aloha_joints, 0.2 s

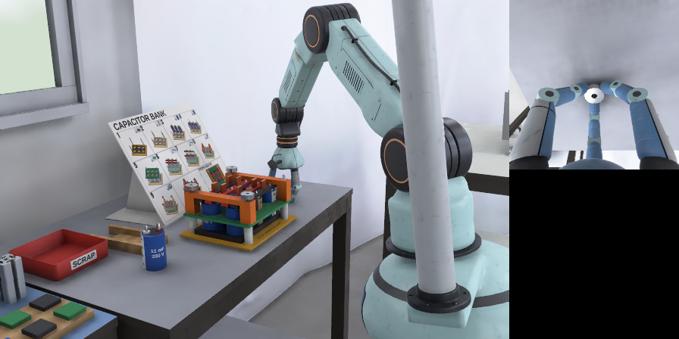R joints 39 42 87 8 45 -14, 423 -360 16, 0 0 -100, 86 -51 0, 23, tips 0 -19 146, 17 9 146, -18 11 146. Torso joints 270. Base. Camera -218 948 493, 48 -84 -26, -87 -49 -2
[0.682, 0.733, 1.513, 0.134, 0.789, -0.241, 0.16, 0.000, -0.019, 0.146, 0.017, 0.009, 0.146, -0.018, 0.011, 0.146, 0.270, 0.000, 0.000, 0.000]

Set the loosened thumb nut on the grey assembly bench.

[0.681, 0.733, 1.515, 0.133, 0.785, -0.242, 0.19, 0.000, -0.022, 0.146, 0.020, 0.010, 0.146, -0.020, 0.012, 0.146, 0.270, 0.000, 0.000, 0.000]
